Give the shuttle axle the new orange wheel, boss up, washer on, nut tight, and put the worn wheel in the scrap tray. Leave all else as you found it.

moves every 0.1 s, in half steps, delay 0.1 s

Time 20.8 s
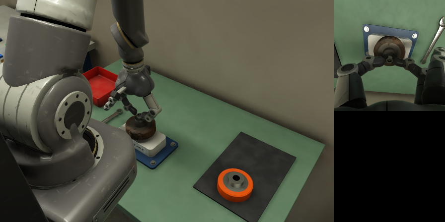C540 R475651428500600500424501565020t500477658i530614666m500520660r470618663e478491391

R500500500500608500500i500505496r500503497
R500500500500608500500i500505496r500501499
R500500500500608500500i500505496r500501499
R500500500500608500500i500505496r500504497
R500500500500608500500
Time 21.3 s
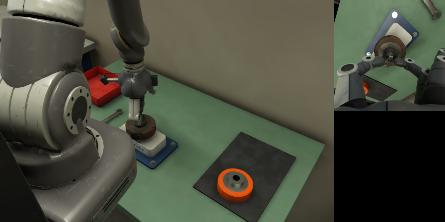C540 R475651428500600499519501598020t500477658i530621660m500520660r470622659e468490393

R500500498500606500500r500501498
R500500498500606500500i500502498
R500500500500608500500
R500500500500608500500r500501500
R498500500500606500500i500503497r500500501
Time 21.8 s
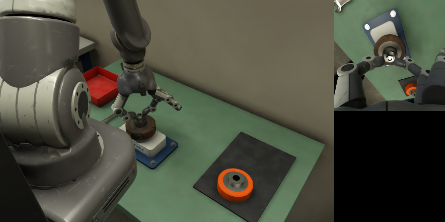C540 R475651428499600500595501532020t500477658i530623659m500520660r470624657e459491395

R498500500500606498500r500500501e446508512
R500500500500608498500
R500500500500608500500
R502500500500606500500
R502500500500606500500
